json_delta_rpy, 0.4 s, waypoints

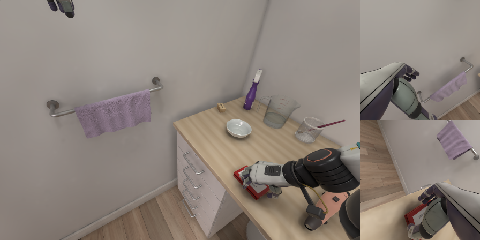R 204 -386 830, 0 -14 -99, 87 50 -7, 61, tips 15 10 122, 21 86 123, 4 86 123, -13 86 119, -27 87 105. L 572 -40 1307, 0 0 -100, -100 0 0, 93, tips 15 10 122, 21 -103 119, 4 -105 123, -13 -106 119, -28 -102 98. Camera 121 -43 1326, 67 -39 -63, -50 -86 0

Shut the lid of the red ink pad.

{"right": {"position": {"x": -0.4, "y": -6.5, "z": -11.4}, "rotation": {"roll": 6.1, "pitch": -0.1, "yaw": 0.0}, "thumb": {"thumb_x": 0.0, "thumb_y": 0.0, "thumb_z": 0.1}, "index": {"index_x": 0.0, "index_y": 0.3, "index_z": 0.0}, "middle": {"middle_x": 0.1, "middle_y": 0.0, "middle_z": 0.3}, "ring": {"ring_x": 0.0, "ring_y": 0.6, "ring_z": 0.0}}, "left": {"position": {"x": -0.1, "y": 0.1, "z": 0.0}}}
